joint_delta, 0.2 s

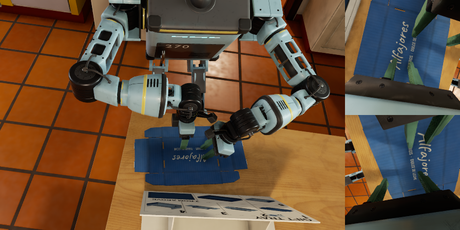R joints 121 22 -92 108 87 -88 -4, 451 -47 38, 3 0 -100, 100 1 3, 80. L joints 104 31 -77 101 85 -73 -23, 507 33 17, 1 -43 -90, -100 0 -1, 30. Torso joints 332. Base. Camera 982 -192 942, -56 11 -82, 6 99 9

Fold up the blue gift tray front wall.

R500500500497500500497500 L492497492494491505497500 B500500500
